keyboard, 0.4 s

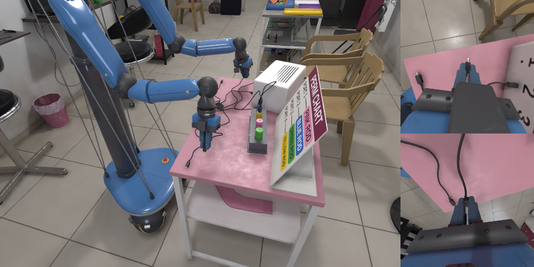R -11 615 675, -6 97 -24, 91 -4 -42, 11. L 233 636 1293, 26 91 33, 78 0 -62, 11. Base. Camera 1478, -3 64 77, 100 5 0

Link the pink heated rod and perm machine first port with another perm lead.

R> d24 r25 w15 i8 e2 l6 x11 L> d11 r9 s2 e11 x11
